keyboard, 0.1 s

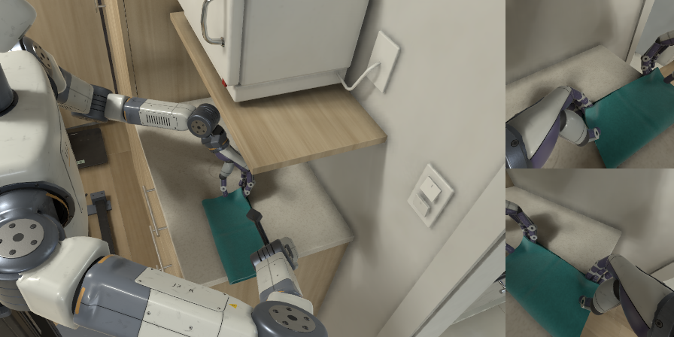R 102 917 565, -38 88 30, 82 17 55, 35, tips 15 22 124, 21 72 125, 4 72 125, -13 72 121, -27 74 109. L 22 917 761, -7 88 -47, -97 -17 -16, 36, tips 15 -21 125, 21 -72 126, 4 -72 125, -12 -73 122, -28 -74 109. Base. Camera 1778, 6 73 68, 100 -8 0

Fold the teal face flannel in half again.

R> d7 r1 s13 i1 l1 L> a4 r2 w15 i1 l1
